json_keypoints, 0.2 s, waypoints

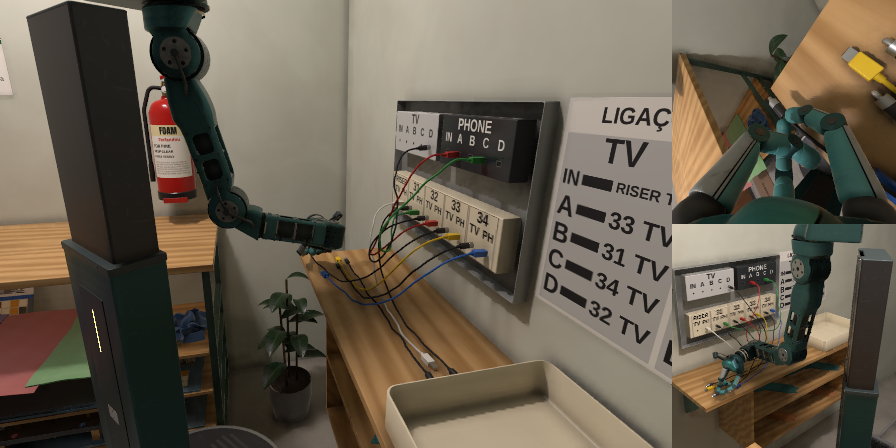R 427 -40 45, 36 60 -72, -37 -62 -69, 16, tips 0 30 106, 9 5 151, -8 4 151. Base. Camera -421 -826 493, 75 60 -30, 63 -78 1
{"arm": {"points": [383.9, -111.2, 131.4, 433.2, -28.4, 57.6, 419.9, -50.8, 32.5], "thumb": [0.0, 29.6, 105.6], "index": [9.3, 5.4, 150.5], "middle": [-7.6, 4.4, 150.5]}, "base": [0.0, 0.0, 0.000]}

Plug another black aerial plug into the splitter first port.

{"arm": {"points": [384.0, -111.4, 139.8, 430.5, -33.1, 60.9, 422.8, -46.1, 46.3], "thumb": [0.0, 29.5, 106.2], "index": [0.7, 2.0, 146.0], "middle": [5.4, -2.6, 142.6]}}
